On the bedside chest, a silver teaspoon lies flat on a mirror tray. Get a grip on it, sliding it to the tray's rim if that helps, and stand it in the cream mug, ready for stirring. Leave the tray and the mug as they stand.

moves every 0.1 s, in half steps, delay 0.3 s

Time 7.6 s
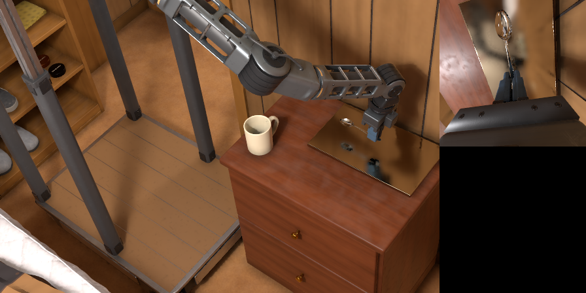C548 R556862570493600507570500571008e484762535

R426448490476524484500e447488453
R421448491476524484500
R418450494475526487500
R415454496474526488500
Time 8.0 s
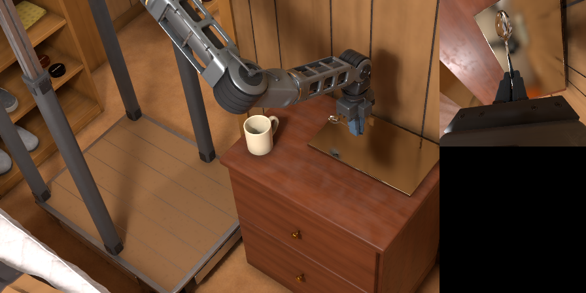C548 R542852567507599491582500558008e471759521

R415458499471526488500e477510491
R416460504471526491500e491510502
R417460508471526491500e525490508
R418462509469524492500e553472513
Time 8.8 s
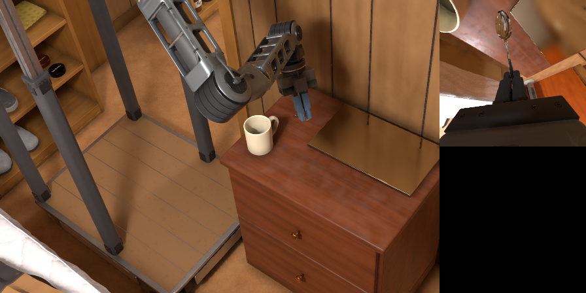C548 R507834567514585449597499524008e470755518

R432478522469526500500e622454593
R437480522467526502500e611462605
R443482523469526503500e584482601
R451486523473524502500e560496588
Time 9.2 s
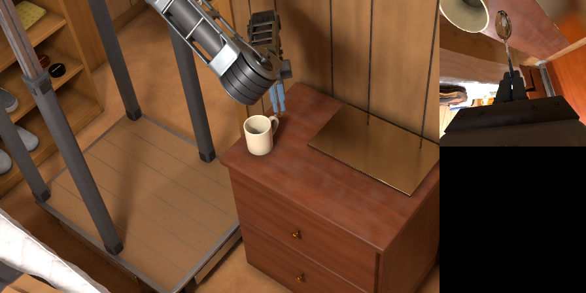C548 R491829571505572431600499506008e491749532

R460490521476520502500e540504574
R469496516483514504500e524506553
R477500510490508503500e512506532
R487498506496504501500e505504515
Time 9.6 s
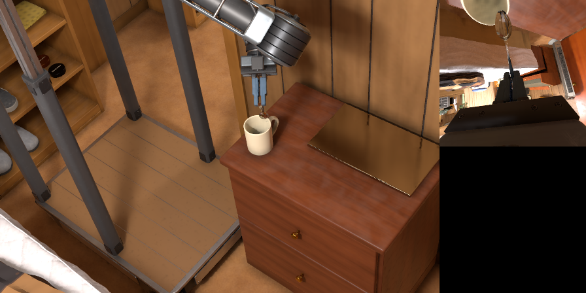C548 R480826575491556418599499489008e504747551

Re502500506
hold
hold
hold
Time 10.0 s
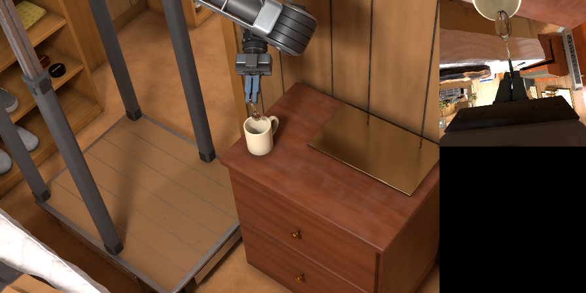C548 R476826577486550414599500484008e506748555

hold
R497498500
R497500500
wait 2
R497500500
R497514500e509498516
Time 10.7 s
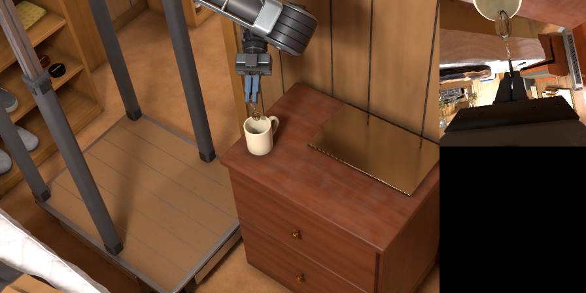C548 R476826577486550415599500484008e506748555

R497532503e518494537
R498556504e524500559
R498574504e510520555
R498576501e495538534
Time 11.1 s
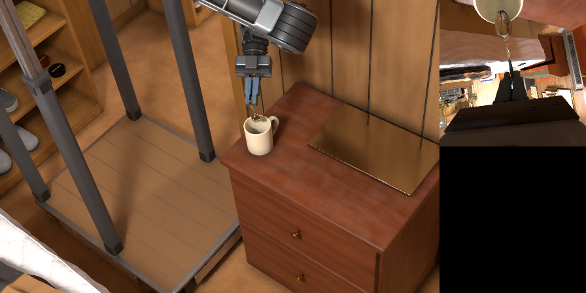C548 R475830577486550414599500484008e508748559

R497566500e481546511
R499550498e479540500
R498534501e483530499
R498522501e489520499
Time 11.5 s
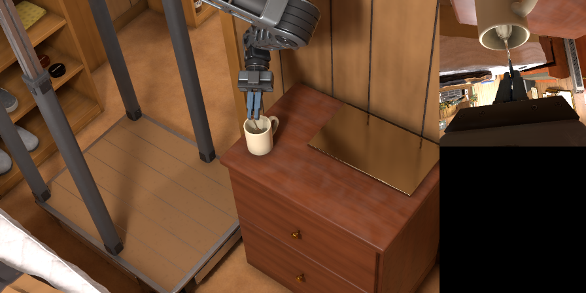C548 R475846577486549414599500484008e507755567

R498514501e493514498
hold
hold
hold
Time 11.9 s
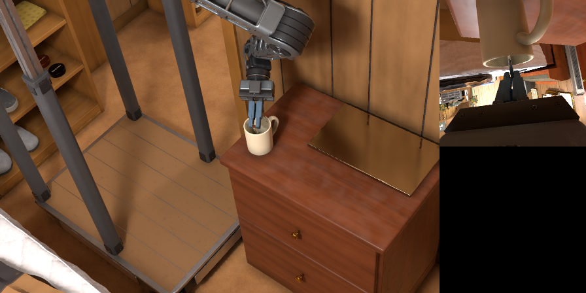C548 R476852577486550414599500484008e505760567

R497498500500500500524
hold
hold
hold
hold
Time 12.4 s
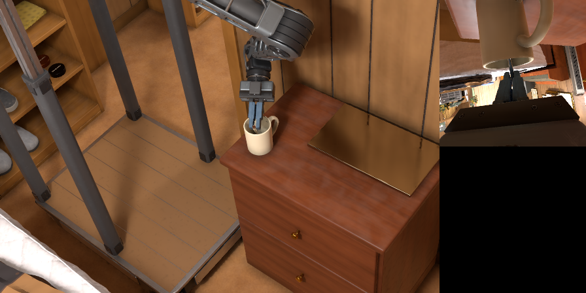C548 R475852577486550414599500484011e504760567

hold
R500492503
R501482504
R501464507
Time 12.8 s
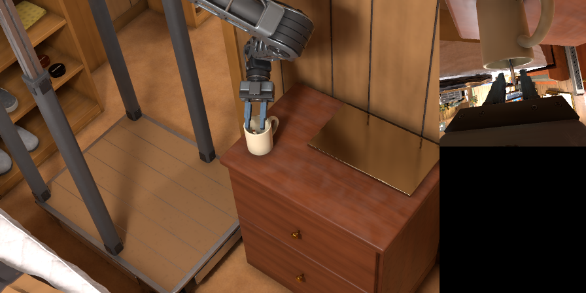C548 R475852577486550414599500484032e504760567

R501446510
R500432513e521454497
R499422511e532438510
R498426510e528442508
